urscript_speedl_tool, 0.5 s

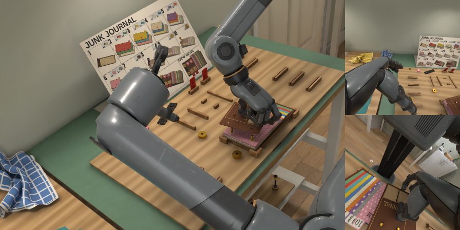R 131 696 835, -7 99 8, 75 10 -65, 19, tips 17 21 108, 26 71 110, 6 44 69, -13 41 61. L -122 494 650, 34 79 51, 90 -12 -41, 96, tips 17 13 122, 29 -106 123, 6 -107 125, -18 -107 121. Base. Camera 1581, -9 61 79, 99 14 0

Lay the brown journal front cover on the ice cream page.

speedl(in_tool([-0.001, 0.006, 0.018, 0.00, 0.03, 0.36]), a=5) # right
rq_move(242) # right
set_thumb([0.000, 0.000, 0.000]) # right
set_index([0.000, 0.000, 0.000]) # right
set_middle([0.000, 0.000, 0.000]) # right
set_ring([0.000, 0.000, 0.000]) # right
speedl(in_tool([0.000, 0.000, 0.000, 0.00, 0.00, 0.00]), a=5) # left
rq_move(0) # left
set_thumb([0.000, 0.000, 0.000]) # left
set_index([0.000, 0.000, 0.000]) # left
set_middle([0.000, 0.000, 0.000]) # left
set_ring([0.000, 0.000, 0.000]) # left
set_base([0.000, 0.000, 0.000])
